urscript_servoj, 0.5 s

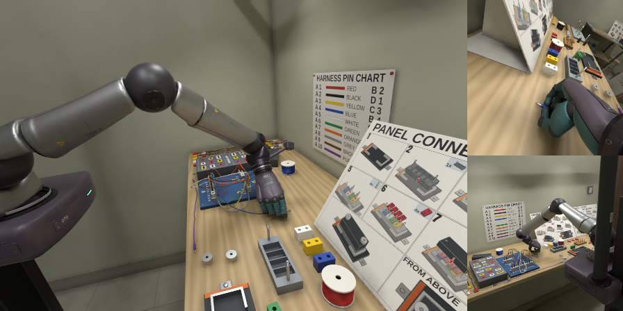R joints 0 73 30 60 -72 76 152, 680 27 -5, 23 -4 -97, -17 -99 0, 0, tips 18 36 106, 19 57 107, 7 44 74, -10 40 66, -21 39 59. Torso joints 663. Base. Camera 482 -495 405, 13 93 -35, 98 -18 -12
servoj([0.0038, 1.2815, 0.5183, 1.0557, -1.2553, 1.3276, 2.6531])
rq_move(255)
set_thumb([0.018, 0.036, 0.106])
set_index([0.019, 0.057, 0.107])
set_middle([0.007, 0.044, 0.074])
set_ring([-0.010, 0.040, 0.066])
set_little([-0.021, 0.039, 0.059])
set_torso([0.663])
set_base([0.000, 0.000, 0.0000])

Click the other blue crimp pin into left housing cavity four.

servoj([0.0027, 1.2891, 0.5167, 1.0530, -1.2553, 1.3245, 2.6535])
set_thumb([0.018, 0.039, 0.104])
set_index([0.019, 0.052, 0.106])
set_middle([0.007, 0.044, 0.072])
set_ring([-0.010, 0.040, 0.064])
set_little([-0.021, 0.039, 0.058])
